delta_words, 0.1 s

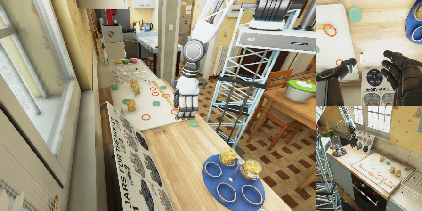R 114 408 551, -11 99 -4, 25 -1 -97, 73, tips 0 -49 176, 30 48 178, 0 47 178, -30 47 178. Camera 589, 1 57 82, 100 -2 0

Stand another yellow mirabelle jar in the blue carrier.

R left 51 down 4 away 40 tipaway 1 cw 1 tipright 1 open 1t500500500i500500500m500500500r500500500
